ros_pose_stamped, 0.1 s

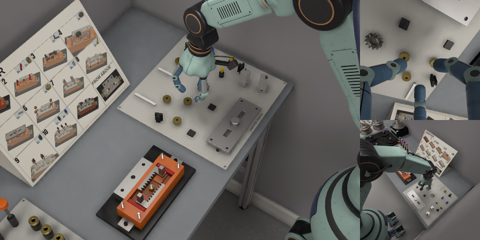R 489 -27 105, 3 9 -100, 8 99 9, 43, tips 0 -29 147, 25 15 146, -26 15 146. Base. Camera 47 704 1153, 32 -49 -81, -83 -56 0
pose: {position: {x: 0.4890, y: -0.0274, z: 0.1046}, orientation: {x: 0.040, y: 0.998, z: 0.044, w: 0.012}}
gripper: {position: 0.0427}
thumb: {thumb_x: 0.0000, thumb_y: -0.0294, thumb_z: 0.1467}
index: {index_x: 0.0251, index_y: 0.0150, index_z: 0.1464}
middle: {middle_x: -0.0255, middle_y: 0.0146, middle_z: 0.1464}
base: {forward: 0.0000, left: 0.0000, turn_left: 0.000}

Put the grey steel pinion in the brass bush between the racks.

pose: {position: {x: 0.5031, y: -0.0871, z: 0.0895}, orientation: {x: 0.183, y: 0.983, z: 0.019, w: 0.002}}
gripper: {position: 0.0428}
index: {index_x: 0.0252, index_y: 0.0151, index_z: 0.1463}
middle: {middle_x: -0.0250, middle_y: 0.0147, middle_z: 0.1463}
